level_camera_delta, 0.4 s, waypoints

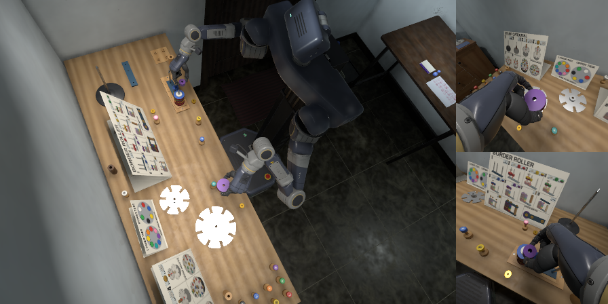R -77 1225 830, 22 91 -36, -86 0 -51, 16, tips 15 26 125, 15 69 125, 7 45 64, -10 42 57, -22 41 52. L 127 1100 268, -42 91 7, 18 1 98, 33, tips 15 -14 124, 15 -79 125, 6 -45 63, -10 -43 56, -22 -41 51. Base. Camera 1393, 12 93 35, 99 -13 0

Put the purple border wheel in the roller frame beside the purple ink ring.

R467514519500495500485t501507499i501494499m500500500r500500500l500500500 L470499593501515499485t501490499i501508499m500500500r500500500l501501501 B500500500
